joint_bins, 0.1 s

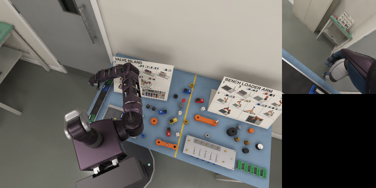R joints 81 22 -125 74 76 -15 21, 561 -26 912, 0 0 -100, 68 74 0, 20, tips 12 23 104, 20 56 105, 5 56 105, -9 34 56, -18 33 50. Torso joints 801. Base. Camera -136 -143 2076, 39 -13 -91, -39 -92 -3

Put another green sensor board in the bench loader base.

128 129 128 127 131 127 122 63 128 128 128 128 128 128 128 128 128 128 128 128 128 128 128 129 128 128 128
